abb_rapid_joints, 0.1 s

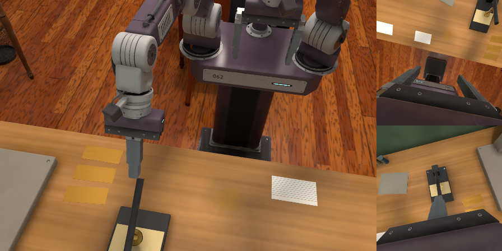R joints 8 40 53 4 64 -9, 625 -251 1097, 40 0 -91, 1 -100 0, 0. L joints -35 17 56 0 107 35, 345 -11 1226, 0 0 -100, 0 -100 0, 110. Torso joints 650. Camera 986 -76 1728, -62 -10 -78, -17 98 1
T_ROB_R: MoveAbsJ [7.9,39.9,52.8,3.8,63.7,-9.3], vmax, fine, tool0;
T_ROB_R: g_MoveTo 0.0;
T_ROB_L: MoveAbsJ [-35.0,17.0,55.5,0.0,107.4,34.9], vmax, fine, tool0;
T_ROB_L: g_MoveTo 110.0;
Set_torso [650.4];

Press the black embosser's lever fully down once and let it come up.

T_ROB_R: MoveAbsJ [7.7,39.9,55.0,4.0,60.1,-9.5], vmax, fine, tool0;
